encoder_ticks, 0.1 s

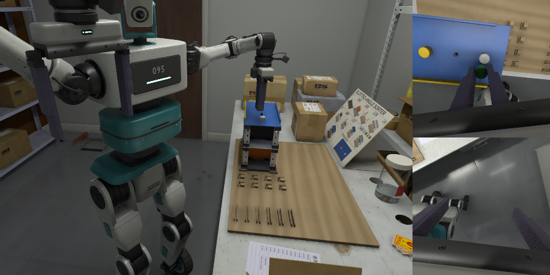R joints -11 130 35 97 -47 101 -152, 371 -348 488, 0 0 -100, 0 -100 0, 128. L joints 83 97 -67 128 101 -102 80, 292 408 293, 1 -1 -100, 73 -68 1, 23. Torso joints 400. Base. Camera 833 -583 684, -58 69 -44, 77 64 1
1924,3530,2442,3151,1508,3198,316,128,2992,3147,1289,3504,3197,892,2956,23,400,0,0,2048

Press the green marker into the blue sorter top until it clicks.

1924,3530,2442,3151,1507,3198,316,128,2976,3222,1279,3473,3183,908,2849,0,400,0,0,2048
